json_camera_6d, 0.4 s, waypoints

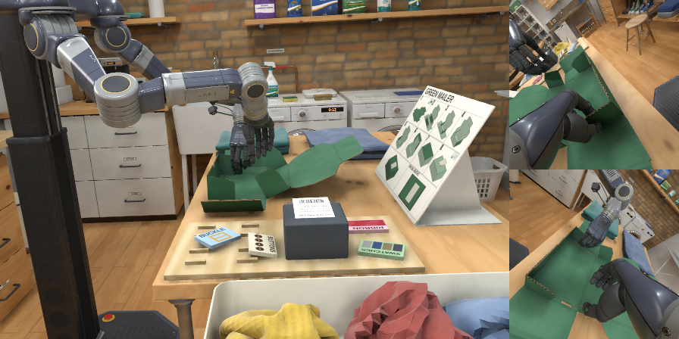R -3 -38 1209, 4 96 28, 9 -28 95, 38, tips 15 20 125, 21 73 126, 4 73 125, -12 75 122, -28 75 109. L -59 -9 1452, -2 96 28, 3 -28 96, 0, tips 16 -41 124, 21 -52 124, 9 -53 126, -12 -48 120, -27 -49 110. Base. Camera 1283, -5 -96 -28
{"right": {"position": [-0.003, -0.038, 1.209], "rotation": [-0.995, 0.010, 0.100, 0.093, -0.282, 0.955], "gripper": 0.038, "thumb": [0.015, 0.020, 0.125], "index": [0.021, 0.073, 0.126], "middle": [0.004, 0.073, 0.125], "ring": [-0.012, 0.075, 0.122], "little": [-0.028, 0.075, 0.109]}, "left": {"position": [-0.059, -0.009, 1.452], "rotation": [-0.999, -0.029, 0.020, 0.027, -0.275, 0.961], "gripper": 0.000, "thumb": [0.016, -0.041, 0.124], "index": [0.021, -0.052, 0.124], "middle": [0.009, -0.053, 0.126], "ring": [-0.012, -0.048, 0.120], "little": [-0.027, -0.049, 0.110]}, "base": [0.000, 0.000, 0.000]}

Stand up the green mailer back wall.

{"right": {"position": [0.009, -0.038, 1.193], "rotation": [-0.998, 0.018, 0.066, 0.059, -0.268, 0.961], "gripper": 0.036, "thumb": [0.015, 0.021, 0.124], "index": [0.021, 0.072, 0.126], "middle": [0.004, 0.072, 0.125], "ring": [-0.012, 0.073, 0.122], "little": [-0.027, 0.075, 0.109]}, "left": {"position": [-0.058, -0.004, 1.455], "rotation": [-1.000, -0.024, 0.019, 0.025, -0.280, 0.960], "gripper": 0.000, "thumb": [0.015, -0.069, 0.110], "index": [0.020, -0.042, 0.120], "middle": [0.005, -0.037, 0.116], "ring": [-0.012, -0.048, 0.120], "little": [-0.027, -0.049, 0.110]}, "base": [0.000, 0.000, 0.000]}
